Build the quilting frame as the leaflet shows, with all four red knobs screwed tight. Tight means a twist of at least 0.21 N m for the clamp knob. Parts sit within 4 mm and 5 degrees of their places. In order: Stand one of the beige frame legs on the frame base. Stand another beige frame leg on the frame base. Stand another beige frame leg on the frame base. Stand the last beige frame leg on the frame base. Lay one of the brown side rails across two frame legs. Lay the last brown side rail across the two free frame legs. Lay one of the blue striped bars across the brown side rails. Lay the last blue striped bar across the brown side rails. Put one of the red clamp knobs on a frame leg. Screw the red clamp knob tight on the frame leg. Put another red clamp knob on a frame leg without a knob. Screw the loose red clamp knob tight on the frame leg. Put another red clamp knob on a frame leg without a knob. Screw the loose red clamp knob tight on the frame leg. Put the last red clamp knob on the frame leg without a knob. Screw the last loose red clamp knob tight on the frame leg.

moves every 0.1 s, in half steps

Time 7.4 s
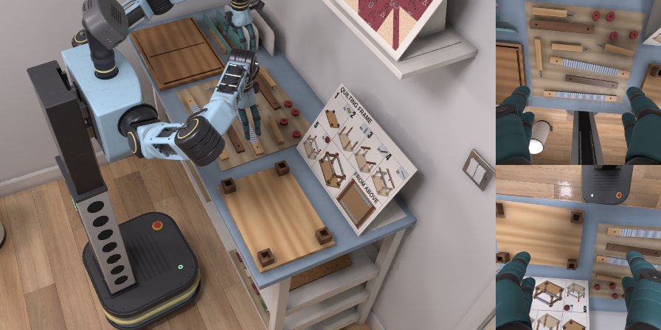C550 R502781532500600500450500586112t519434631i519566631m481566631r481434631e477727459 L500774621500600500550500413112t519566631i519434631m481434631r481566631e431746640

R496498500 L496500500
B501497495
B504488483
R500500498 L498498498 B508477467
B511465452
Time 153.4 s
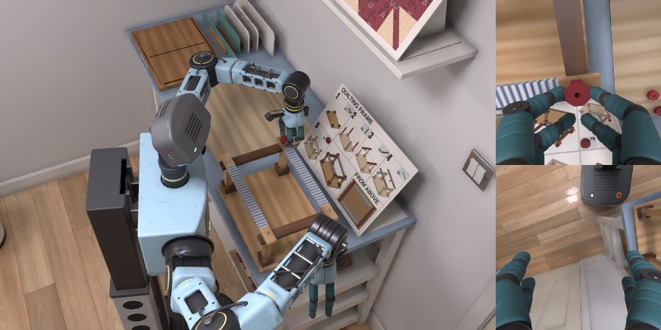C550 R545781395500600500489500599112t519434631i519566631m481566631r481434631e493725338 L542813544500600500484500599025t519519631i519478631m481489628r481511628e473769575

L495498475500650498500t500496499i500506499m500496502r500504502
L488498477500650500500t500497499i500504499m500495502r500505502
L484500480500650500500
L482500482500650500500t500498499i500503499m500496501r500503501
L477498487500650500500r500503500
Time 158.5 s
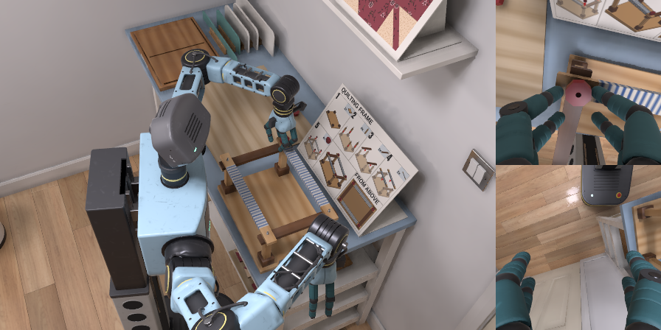C550 R545781395500600500489500599112t519434631i519566631m481566631r481434631e493725339 L534813540500600500558500419031t519522631i519475631m481475631r481524631e466768576

L495498506500548500500t500497500i500505500m500505500r500495500
L493498513500594500500t500496499i500506498m500505498r500494498
L492500519500630500500t500488496i500518494m500517494r500483494
L495500524500646500500t500481492i500529487m500527488r500473487
L502498522500650500500r500477489
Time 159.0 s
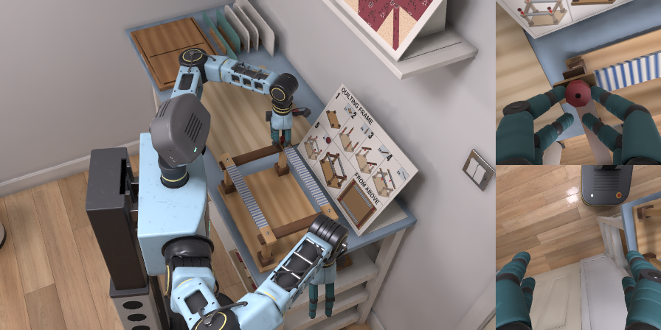C550 R545781395500600500489500599112t519434631i519566631m481566631r481434631e493725338 L533814543500600500509500400025t519520631i519479631m481486628r481513629e464767576

L506498523500650500500t499482493i500526489m500512494r500488494
L510498519500650500500t499486495i500521492m500505498r500495498
Re500500500 L514498516500650500500t500489497i500517494m500501500r500499500e508498499
L519498512500650500500t500491497i500515495m500499501r500501501
L521498508500650498500t500492498i500513496m500497501r500503501
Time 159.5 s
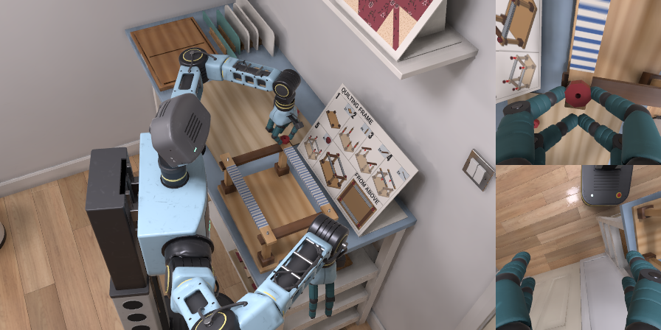C550 R545781395500600500489500599112t519434631i519566631m481566631r481434631e493725338 L535814547500600500410500456024t519520631i519479631m481493627r481506626e465767576

L522498502500650498500t500493498i500511497m500496502r500504502
L521498496500650498500i500509498m500496502r500504502
L519498492500650500500t500494499m500496502r500504502
L518498486500650500500i500509498m500497501r500503501
L516498484500650500500t500495499i500508498m500497501r500503501
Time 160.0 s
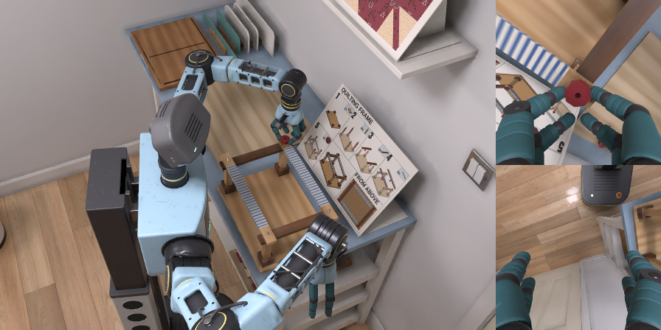C550 R545781395500600500489500599112t519434631i519566631m481566631r481434631e493725339 L540813547500600500420500559026t519520631i519478631m481488629r481511629e470768576

L512498479500650498500t500496499i500507498m500497501r500503501
L507498477500650498500i500505498m500496501r500504501
L503498474500650498500t500497499i500505499m500496501r500504501
L497498475500650500500e514498498
L493500475500650500500t500495499i500508498m500501500r500499500
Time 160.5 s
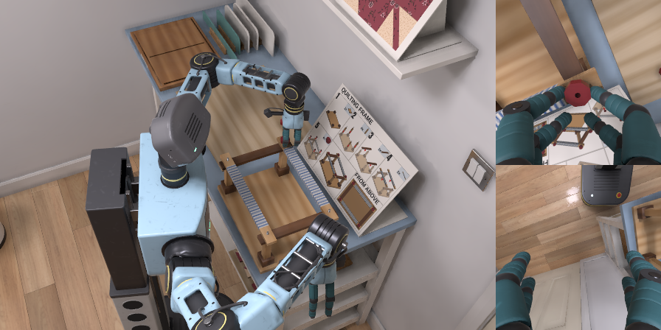C550 R545781395500600500489500599112t519434631i519566631m481566631r481434631e493725339 L542813542500600499516501599026t519520631i519478631m481484630r481516630e473770575

L486498478500650500500t500493498i500511497m500505499r500495499
L482498480500650498500t500492498i500513496m500507498r500493498
L479498486500650498500i500512496m500505498r500495498
L477498489500650498500t499494498i500509497m500500499r500500499
L474498495500650500500t499495499i500507498m500496501r500504501
